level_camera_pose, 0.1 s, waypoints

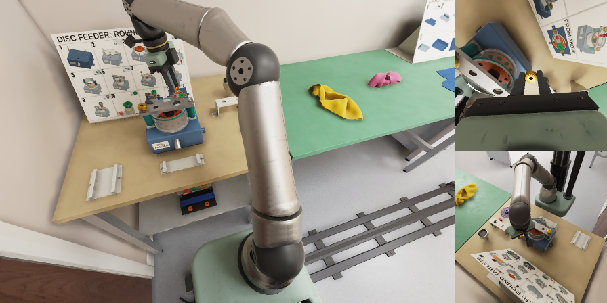R -183 339 553, 15 99 -3, 18 0 98, 24. Base. Camera 485, 0 79 62, 100 0 0
R454585388515599497518500598024 B500500500

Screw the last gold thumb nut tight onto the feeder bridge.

R456581386515599504477500597000
